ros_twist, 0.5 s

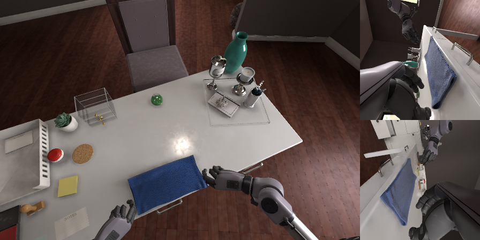R 292 -191 843, 73 12 -67, 5 97 23, 40, tips 15 19 124, 23 75 125, 5 74 125, -11 40 66, -27 38 60. L 283 184 843, 73 -7 -67, -12 96 -23, 40, tips 15 -19 124, 23 -74 125, 5 -74 126, -11 -40 66, -27 -38 59. Base. Head -20 62. Camera 220 -22 1544, 44 -16 -88, -34 -94 0

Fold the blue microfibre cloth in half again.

right_twist: {linear: {x: 0.016, y: -0.020, z: 0.004}, angular: {x: 0.03, y: 0.65, z: -0.31}}
right_gripper: {position: 0.041}
right_thumb: {thumb_x: 0.000, thumb_y: 0.000, thumb_z: 0.000}
right_index: {index_x: 0.000, index_y: 0.000, index_z: 0.000}
right_middle: {middle_x: 0.000, middle_y: 0.000, middle_z: 0.000}
right_ring: {ring_x: 0.000, ring_y: 0.000, ring_z: 0.000}
right_little: {little_x: 0.000, little_y: 0.000, little_z: 0.000}
left_twist: {linear: {x: 0.028, y: 0.025, z: 0.005}, angular: {x: -0.07, y: 0.63, z: 0.31}}
left_gripper: {position: 0.040}
left_thumb: {thumb_x: 0.000, thumb_y: 0.000, thumb_z: 0.000}
left_index: {index_x: 0.000, index_y: 0.000, index_z: 0.000}
left_middle: {middle_x: 0.000, middle_y: 0.000, middle_z: 0.000}
left_ring: {ring_x: 0.000, ring_y: 0.000, ring_z: 0.000}
left_little: {little_x: 0.000, little_y: 0.000, little_z: 0.000}
cmd_vel: {linear: {x: 0.000, y: 0.000}, angular: {z: 0.000}}
head: {pan: 0.00, tilt: 0.00}
